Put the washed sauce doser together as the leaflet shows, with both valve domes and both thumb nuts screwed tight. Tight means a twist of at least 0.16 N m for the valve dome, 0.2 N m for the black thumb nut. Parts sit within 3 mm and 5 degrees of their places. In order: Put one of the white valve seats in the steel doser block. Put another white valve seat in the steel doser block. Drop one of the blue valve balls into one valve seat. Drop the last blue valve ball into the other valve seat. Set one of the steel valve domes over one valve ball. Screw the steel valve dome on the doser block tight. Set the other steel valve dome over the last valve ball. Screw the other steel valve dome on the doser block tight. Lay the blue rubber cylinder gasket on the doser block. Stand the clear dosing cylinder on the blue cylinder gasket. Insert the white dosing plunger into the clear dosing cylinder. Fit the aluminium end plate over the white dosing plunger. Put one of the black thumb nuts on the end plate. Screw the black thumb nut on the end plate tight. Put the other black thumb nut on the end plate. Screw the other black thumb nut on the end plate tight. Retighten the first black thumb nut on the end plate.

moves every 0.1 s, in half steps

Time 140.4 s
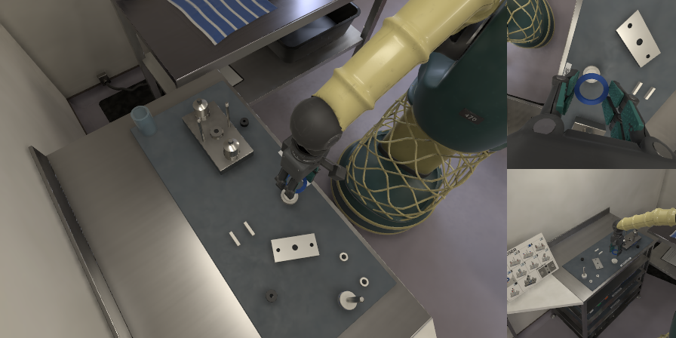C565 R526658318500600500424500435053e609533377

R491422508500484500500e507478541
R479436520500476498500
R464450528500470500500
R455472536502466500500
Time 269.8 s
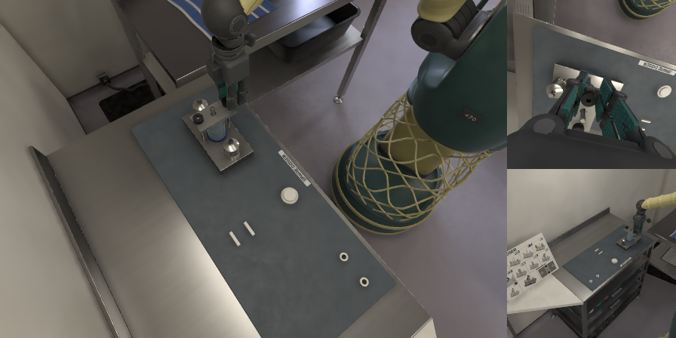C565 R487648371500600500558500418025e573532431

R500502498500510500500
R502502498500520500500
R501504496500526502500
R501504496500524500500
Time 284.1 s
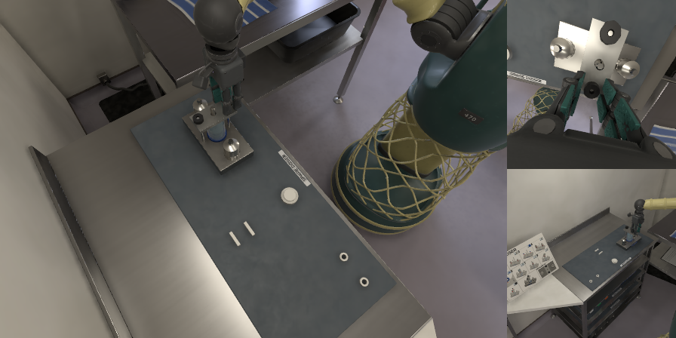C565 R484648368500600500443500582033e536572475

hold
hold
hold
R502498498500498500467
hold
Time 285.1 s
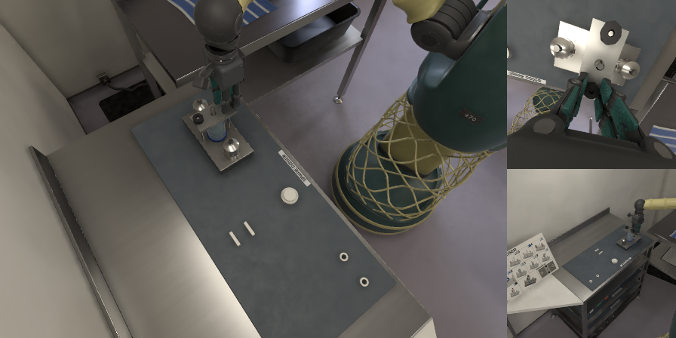C565 R484648368500600500443500582023e536572475

R502500500500536500500e506492497
R502502498500564500500
R502502498500588500500
R502500500500598500500
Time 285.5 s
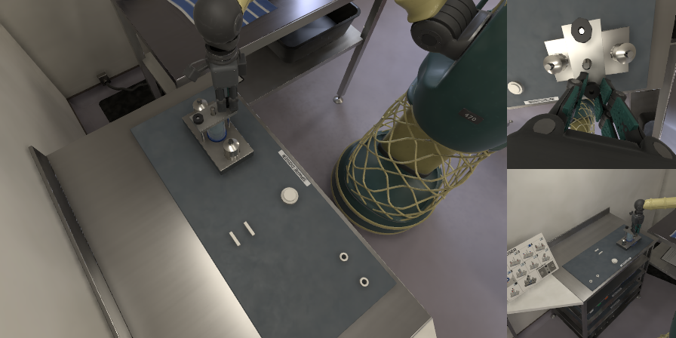C565 R484648368500600500483500598023e539567473

R500500500500600500500e529456477
R500500500500602500500
R500500500500600500500
R500500500500600502500
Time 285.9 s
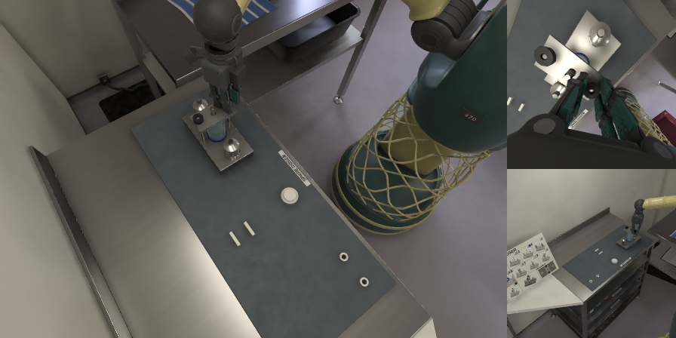C565 R484648368501600500562500579023e545557466

R500500500500600502500e537450457
R500500500500600500500
R500500500502600500500
R500500500502600502500
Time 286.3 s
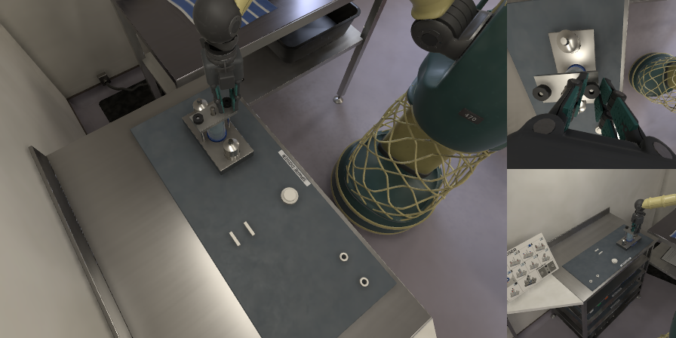C565 R484648368500600499597500524023e553547456

R500500500502600500500e544456436
R500500500502600500500
R502500500502600500500
R502500500502600500500e542466426
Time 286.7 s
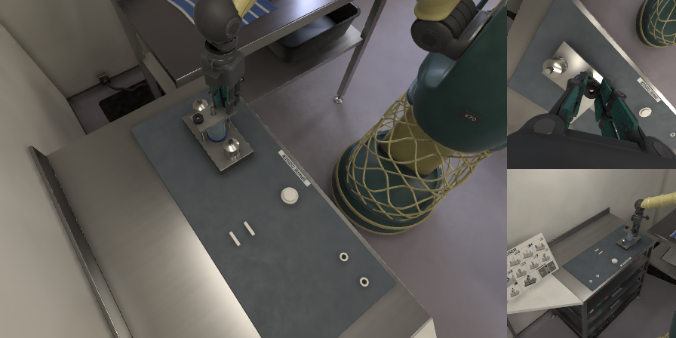C565 R484648368500600499583500444023e563538442

R502500500502600500500
R502500500502600500500
R502500500502600500500
R502500500502600498500
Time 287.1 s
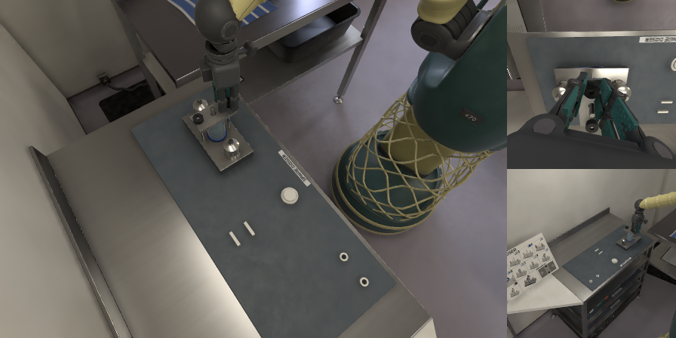C565 R484648368500600499522500402023e573532425

R504500499502600498500
R504500499502600500500e539496418
R504500499502600500500
R504500499500600500500
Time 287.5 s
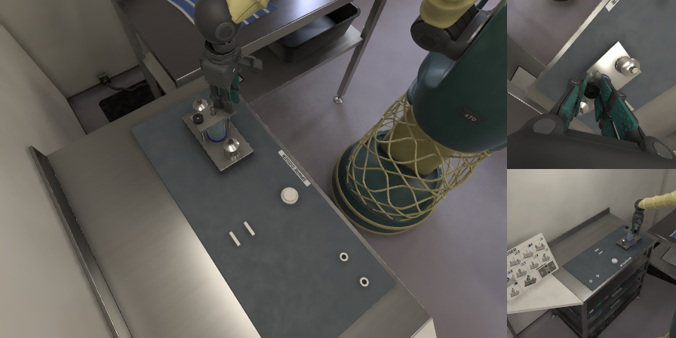C565 R484648368500600499449499414023e581531408

R504500499502600500500
R504500499502600500500
R504500499502600500500
R504498499502598500500
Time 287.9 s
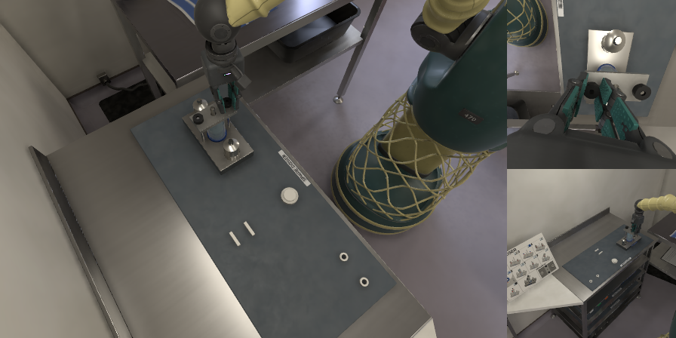C565 R484648368500600500404499472023e589534389

R504498499500598500500
R502498500500600498500
R502498498502600498500
R502498498502600498500
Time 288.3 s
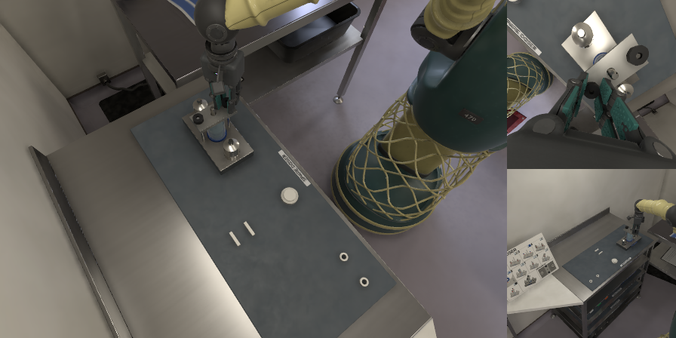C565 R484649368500600500407500536023e594541371

R502498498500596500500
R502500498500574500500
R502500498500548500500
R502500498500522500500
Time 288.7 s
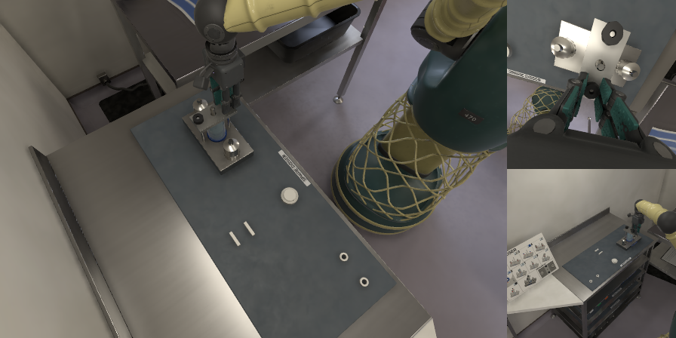C565 R484649368500600500442500581023e596548360

hold
hold
R502500498500500500515
R502500498500500500510
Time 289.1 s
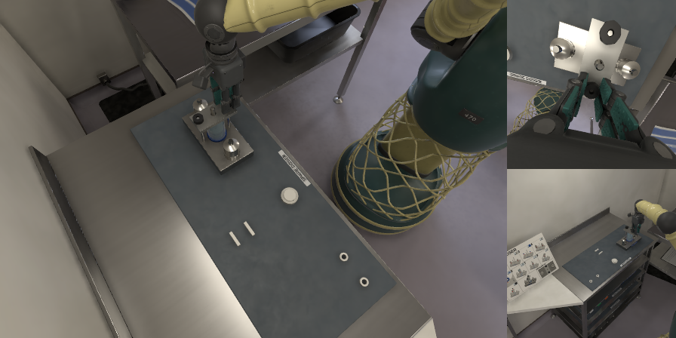C565 R484649368500600500443500582027e597548359

hold
hold
R500498500
R500488500
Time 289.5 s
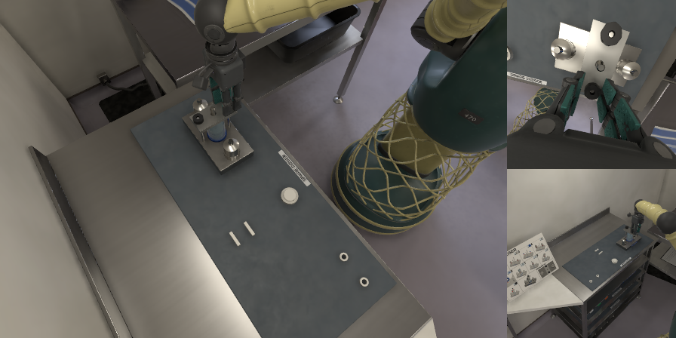C565 R484648368500600500443500582033e597548359

R502478500500496500500
R502470500500484500500
R502472500500466500500
R500484500500434500500
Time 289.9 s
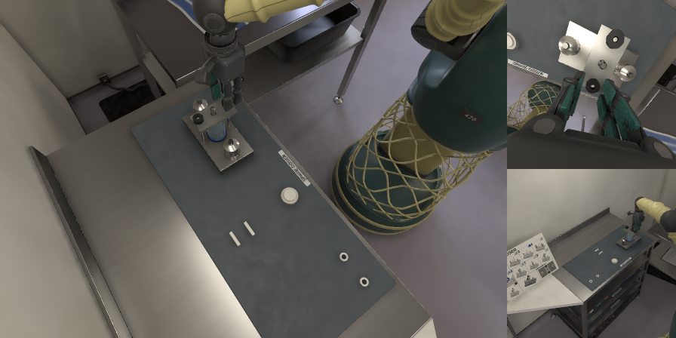C565 R484643368500600500433500574033e598545363

R498494502502408500500
R500498502500396500500
R500498500500394500500
R502498500500394500500
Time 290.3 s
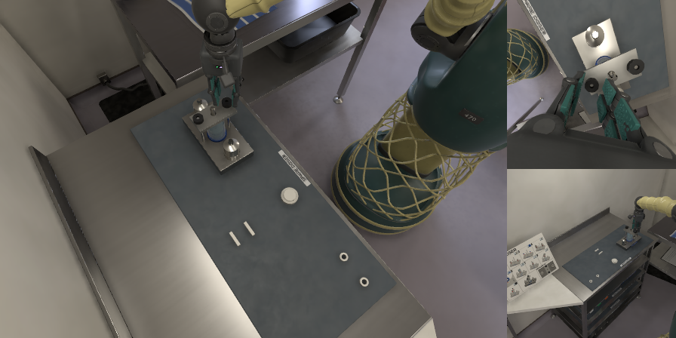C565 R484643368500600500400500510033e594537378

R500498500500394500500
R500498500500392500500
R502498502500392500500
R502498500500394500500e464482599
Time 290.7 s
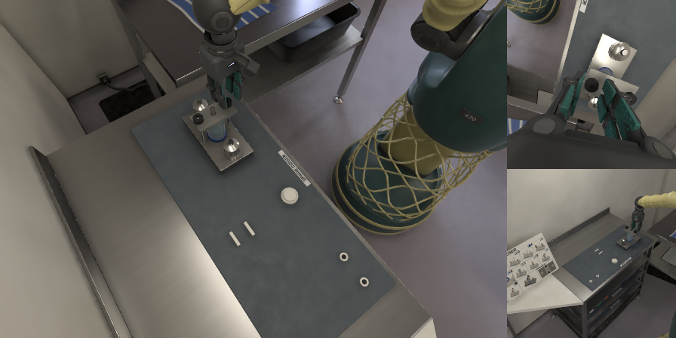C565 R484642368500600501431500428033e588531396

R502498500500394498500
R500500500500394498500
R500500500498394500500
R502498498498394500500
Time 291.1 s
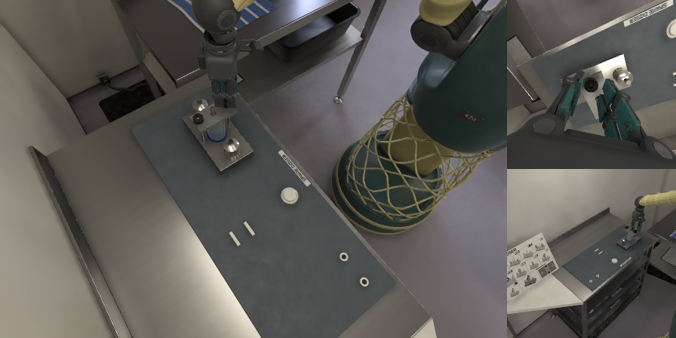C565 R484642368500600500504500400033e580530417

R502498500500394500500
R500500500500394500500
R500502498500394500500
R500500500500394500500e447530584
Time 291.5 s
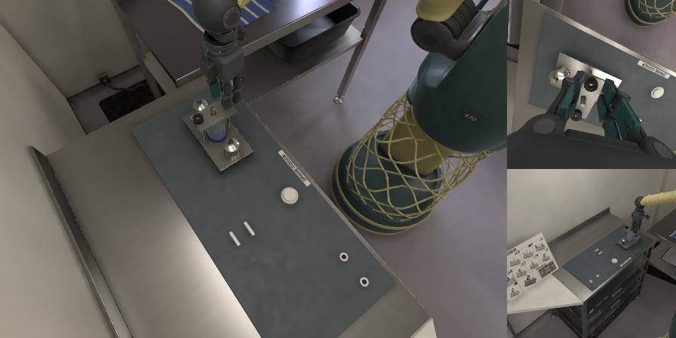C565 R484642368500600500567500426033e570533435

R502498500500394500500
R500498500500394500500
R502500500500394500500
R502500498500394500500e449550569
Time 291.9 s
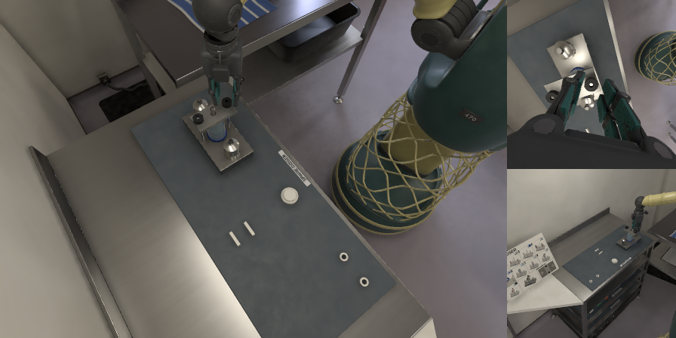C565 R484642368500600500600500507033e559541452

R500500500500394500500
R498500502500394498500
R500500500500394498500
R502500498500394500500
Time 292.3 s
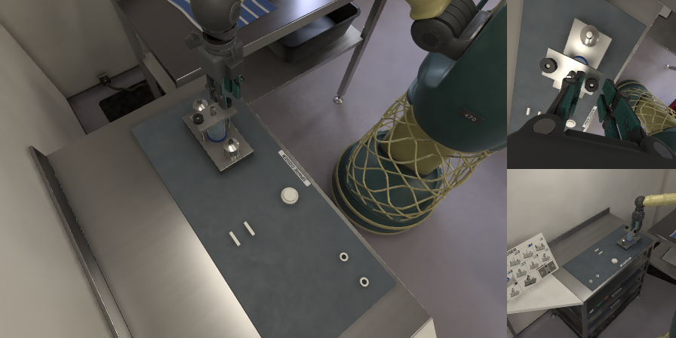C565 R484642368500600500565500576033e549553464

R504500499500394500500e458556541
R502500500500394500500
R500502500500394500500
R502500498500394500500
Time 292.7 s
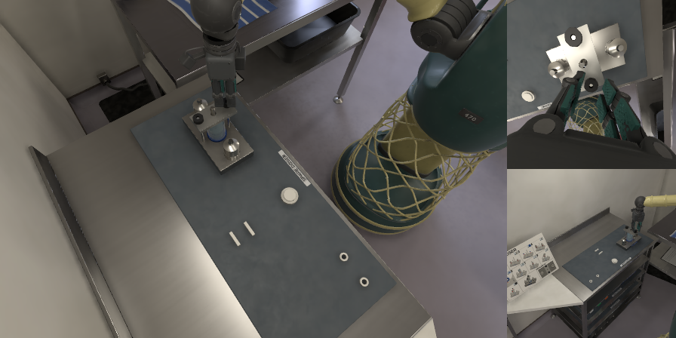C565 R484643368500600500491500600033e541564472

R504500497500398500500e470550525
R502508500500422500500
R500520500500450500500
R500524500500476500500
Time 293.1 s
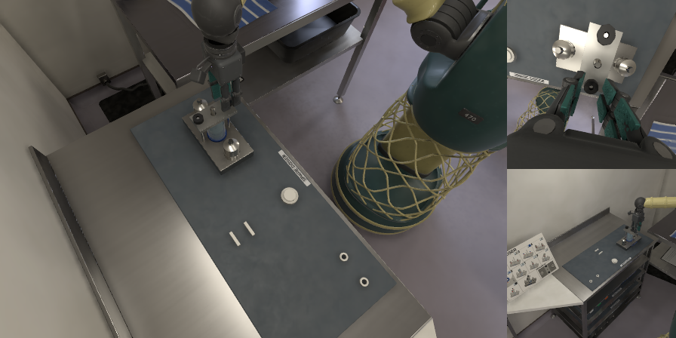C565 R484645368500600500443500582033e536572476

R502522500
R502516500
R502512498
R502506498
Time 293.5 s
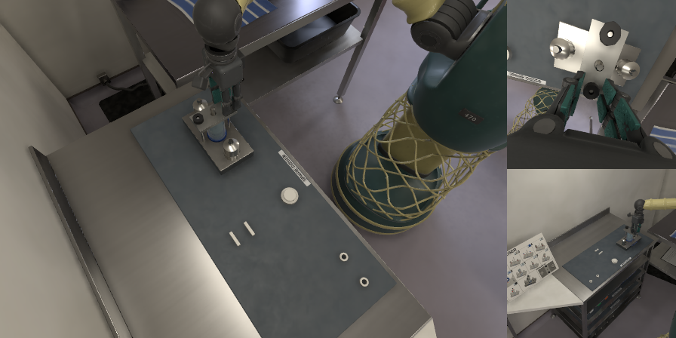C565 R484649368500600500442500582033e535574476

hold
hold
R502498500500500500467
R502500500
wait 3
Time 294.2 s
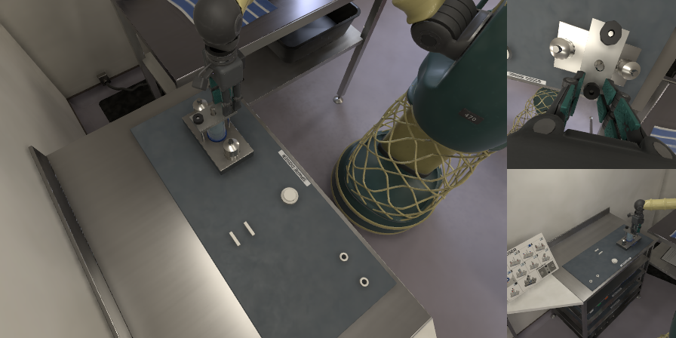C565 R484649368500600500442500582032e535574476

hold
hold
hold
hold
hold
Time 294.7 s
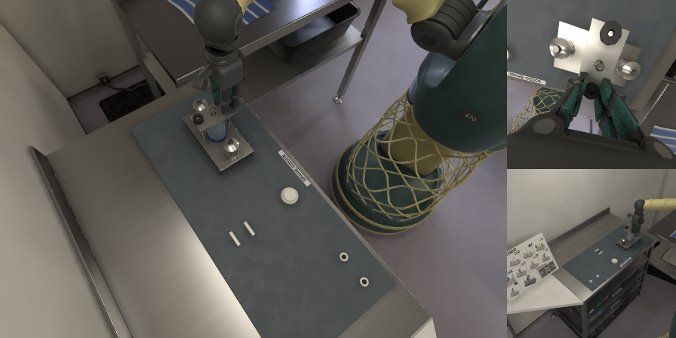C565 R484649368500600500442500582023e535574476

R502498500500516500500
R502500500500536500500
R502500500500562500500e512478490
R502500500500586500500
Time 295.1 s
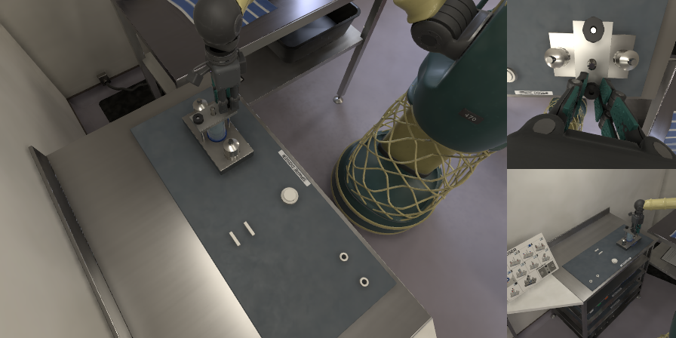C565 R484649368500600500466500594023e537571474

R502500498500598500500
R502500498500600500500e528456475
R502500498500600500500
R502500500500600500500
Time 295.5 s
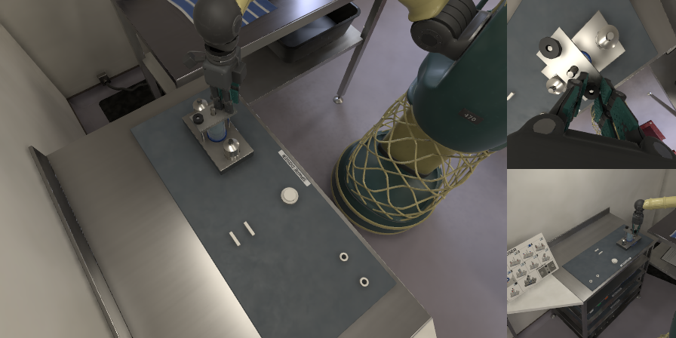C565 R484649368500600500547500589023e543561469

R502498500500600500500e534450464
R502498500500600500500
R502498500502600500500
R502498498502600500500e540452447
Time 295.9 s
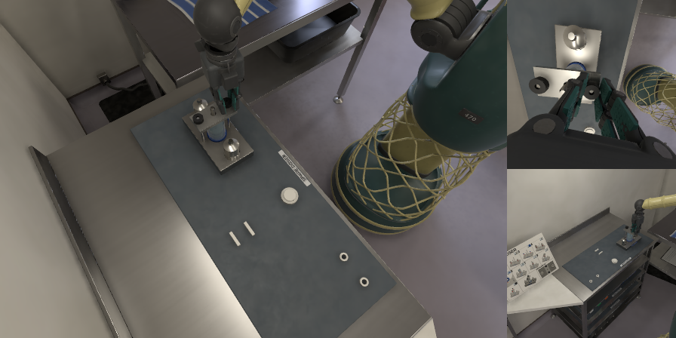C565 R484649368500600499591500542023e551550460

R502498498502600500500
R502498500502600500500
R502498500502600500500
R502498500502600500500e543462430
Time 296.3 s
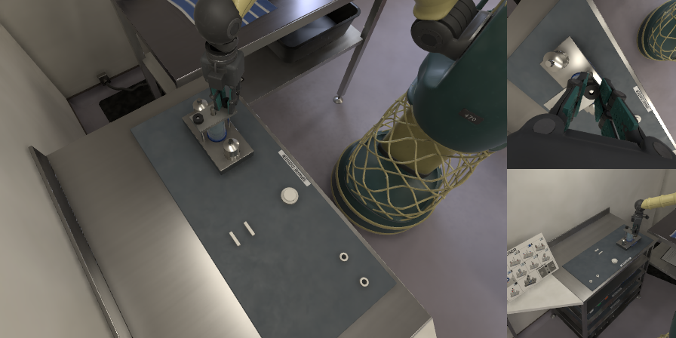C565 R484649368500600499595500468023e560540447

R502498498502600500500
R502498498502600500500
R502498498502600500500
R502498500502600500500
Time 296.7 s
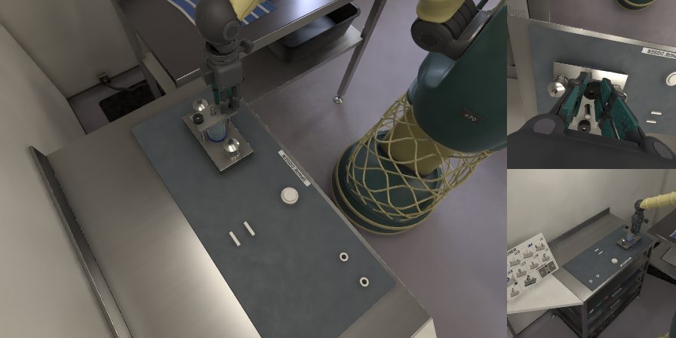C565 R484649368500600499547500412023e570534431

R502498500502598498500e539484420
R502498500502598498500
R502498500502600500500
R502498500502600500500
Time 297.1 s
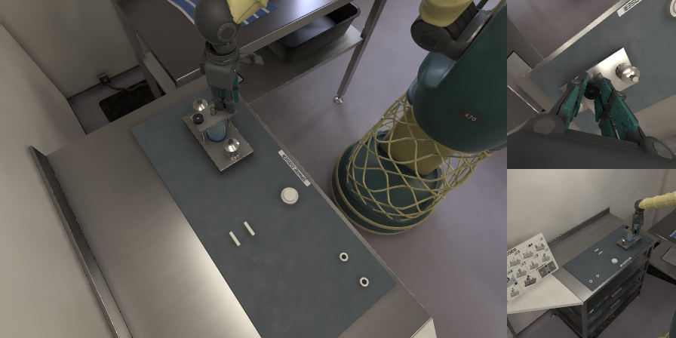C565 R484649368500600499466499406023e578531413

R502498500502600500500e536504415
R502498500502600500500
R502498500502600500500
R502498500502600500500
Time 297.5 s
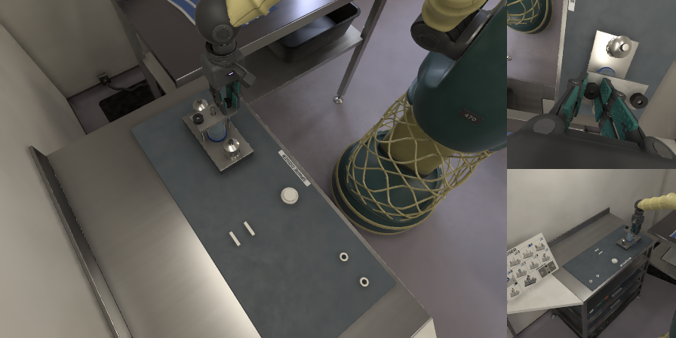C565 R484649368500600499411499455023e586532395

R502498500502600498500
R502498500502598498500
R502498500502598500500
R502496500502600500500
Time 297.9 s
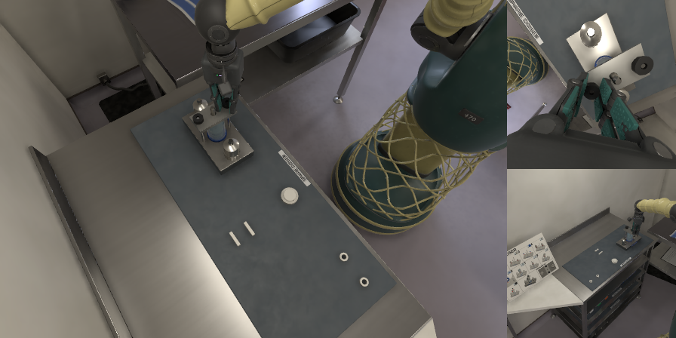C565 R484649368499600499404500527023e592538377

R502496500502600498500
R500496500502596498500
R502498500502574500500
R502498500502548500500
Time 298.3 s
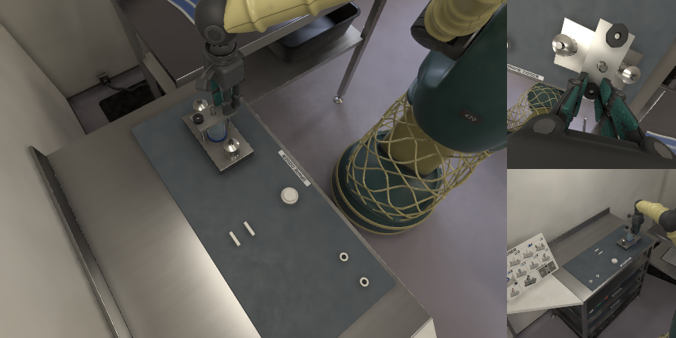C565 R484649368500600500434500575023e596546362

R502498500500522500500
R502498500500506500500
hold
hold
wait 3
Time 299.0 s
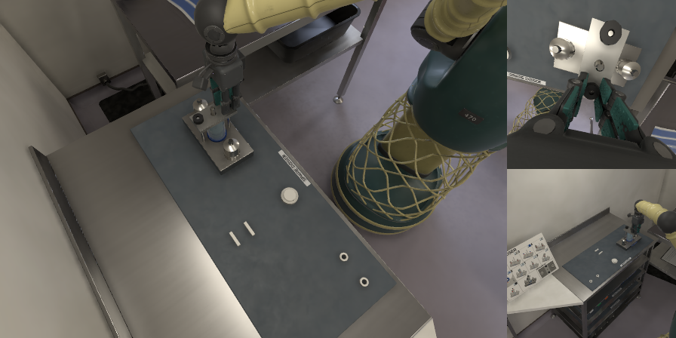C565 R484649368500600500443500582023e596548360

R502498500500500500515
R502498500500500500510
hold
R500500500
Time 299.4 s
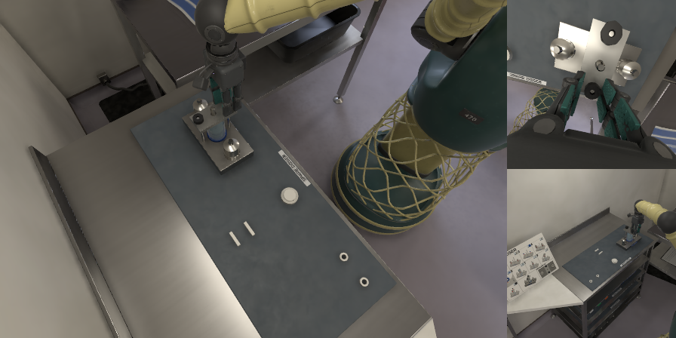C565 R484649368500600500443500582033e596548360

R500494500
R500482500
R502472502500490500500
R502470502500476500500
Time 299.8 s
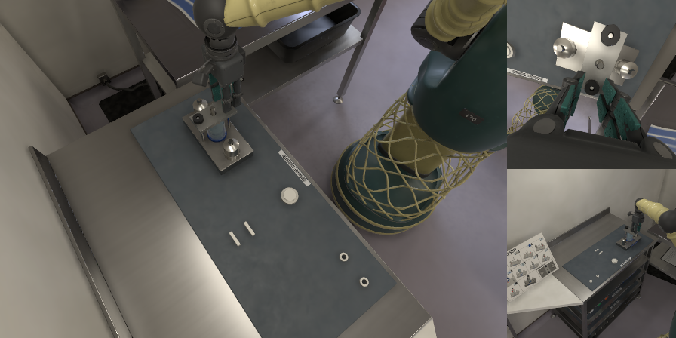C565 R484646368500600500441500580033e597546362

R502478500500450500500
R500490500500420500500
R500498500500400500500
R500498500500394500500
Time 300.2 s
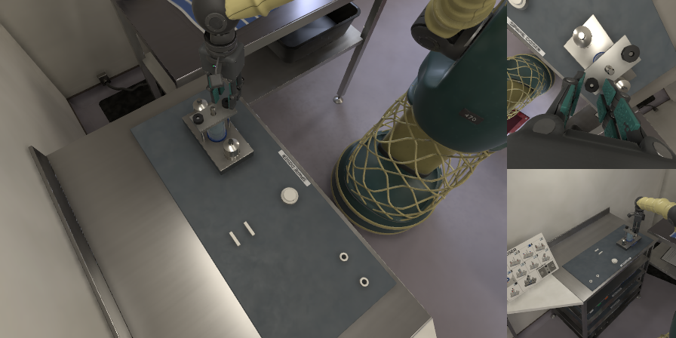C565 R484643368500600500404500529033e595539373

R500498498500394500500
R502498498500394500500e473466592
R502498500500394500500
R500498502500394500500
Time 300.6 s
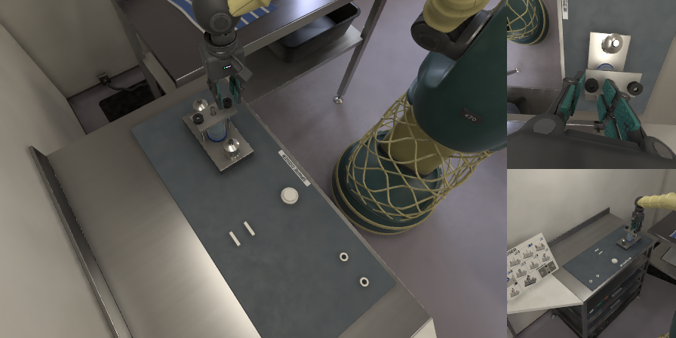C565 R484643368500600500408500461033e590532391

R500500500500392500500
R502500498500392500500
R502498500500394498500
R502498502500394498500
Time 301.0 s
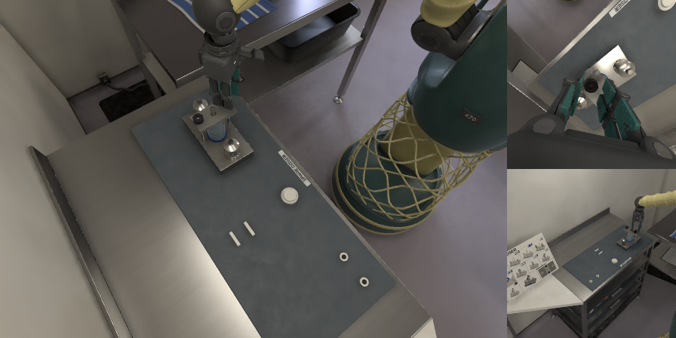C565 R484643368500600500474500403033e582530411

R500500500500394500500e455506597
R502500500500394500500
R500500500498394500500
R500500500498394500500
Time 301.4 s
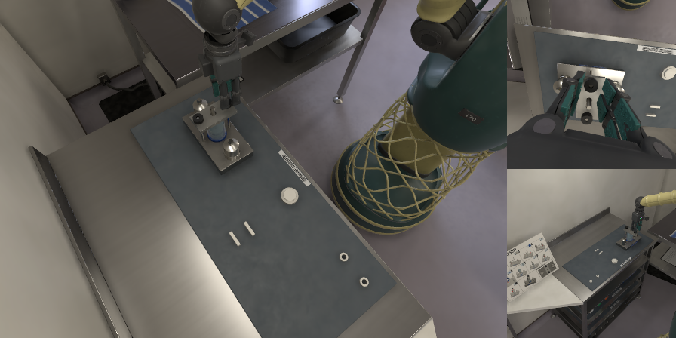C565 R484643368500600500551500414033e573532431

R500500500500394500500
R502498500500394500500
R502498498500394500500e448540578
R502500498500394500500
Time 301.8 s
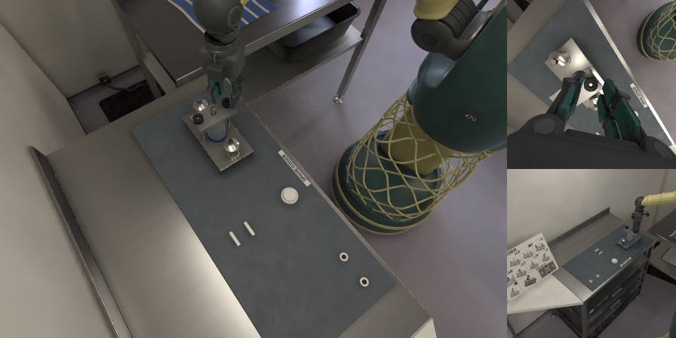C565 R484643368500600500597500477033e562539448

R500502500500394500500
R502500500500394500500
R502498500500394500500e451554559
R502498500500394500500
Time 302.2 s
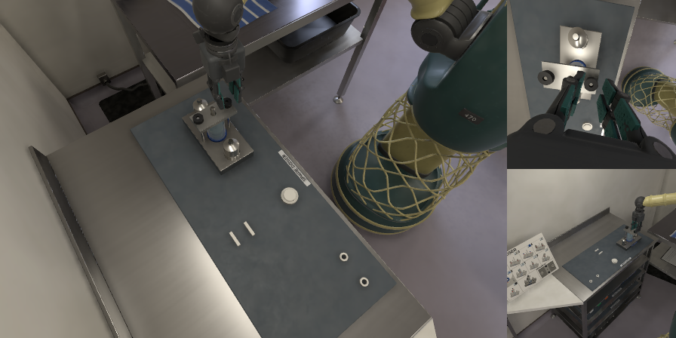C565 R484643368500600500584500554033e552549461

R500500500500394500500
R500500500500394500500
R502500500500394500500e460558537
R502500500500394500500
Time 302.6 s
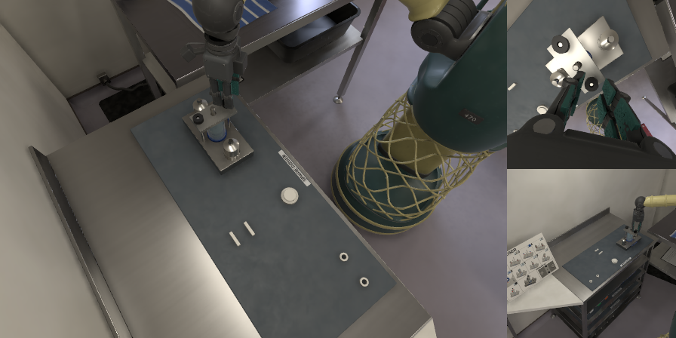C565 R484643368500600500520500598033e543561471

R500502500500394500500
R502500498500394500500e467550522
R504504497500408500500
R502514498500436500500
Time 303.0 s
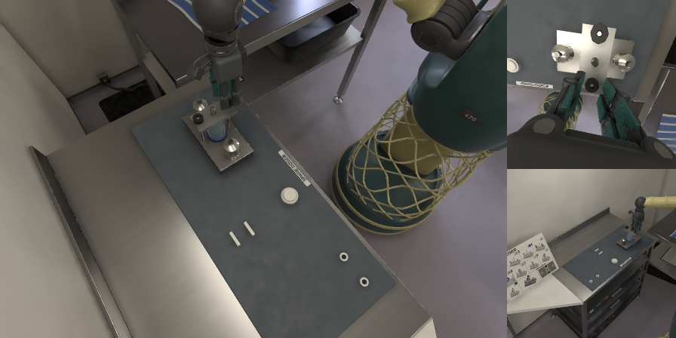C565 R484644368500600500451500587033e537571476

R502520500500464500500
R502520498
R502518498
R502514500
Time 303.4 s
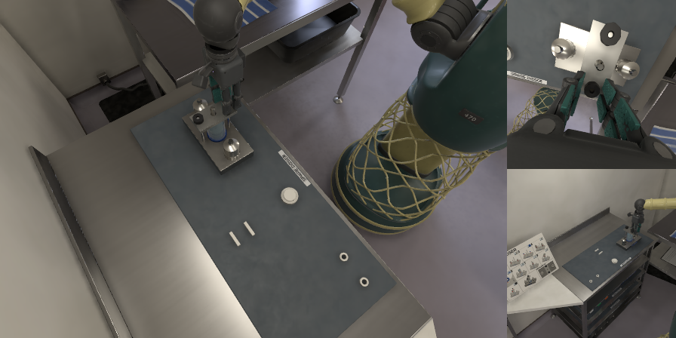C565 R484648368500600500442500582033e535574476

R502508500
R502500500500500500500
hold
hold
hold
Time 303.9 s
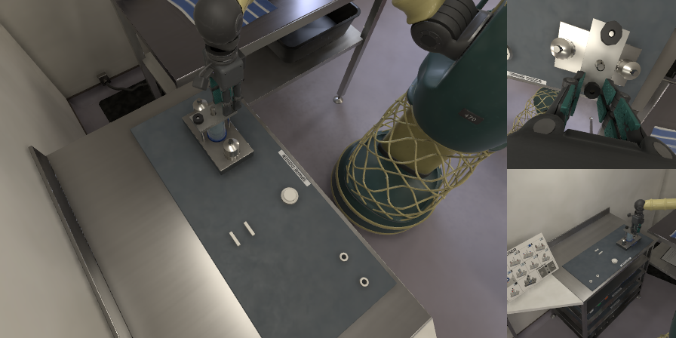C565 R484649368500600500442500582033e535574476

R502500500500500500467
hold
hold
hold
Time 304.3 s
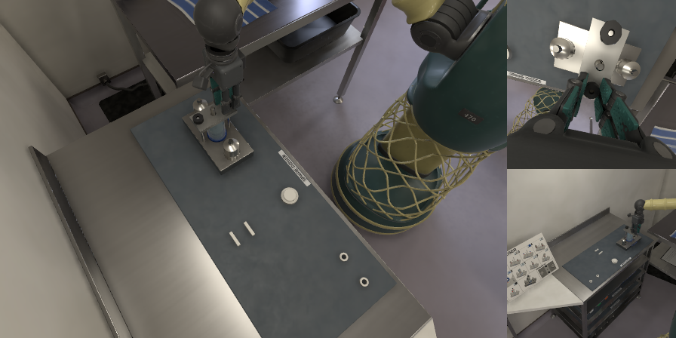C565 R484649368500600500442500582023e535574476

hold
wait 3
R502498498500516500500
R502498498500536500500e505490495
R502498498500560500500
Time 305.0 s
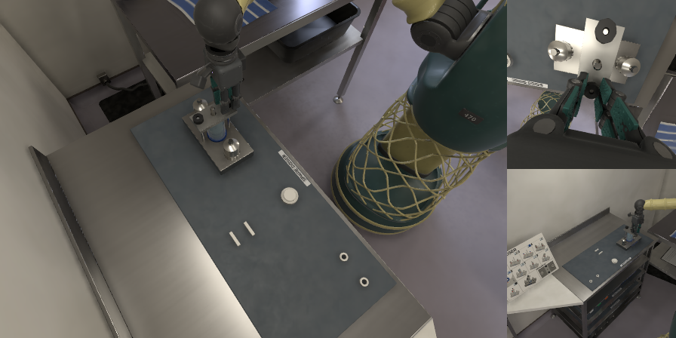C565 R484649368500600500453500588023e535573476

R502498500500580500500
R502498500500590500500
R502498500500592500500e523460478
R500498500500594500500
